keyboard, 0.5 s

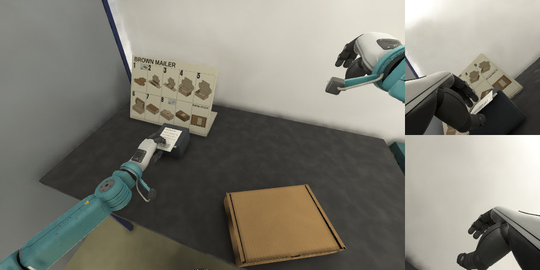R 318 173 361, 20 79 58, 26 -62 74, 43, tips 15 18 125, 21 76 125, 4 76 125. L -155 471 389, 22 67 71, -20 74 -64, 26, tips 15 -26 124, 21 -67 125, 4 -67 125. Base. Head 4 46. Camera 1375, 0 72 69, 100 0 0

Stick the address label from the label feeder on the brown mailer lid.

L> d2 f5 w5 x6 thumb 0 -4 -1 index 0 4 0 middle 0 4 0
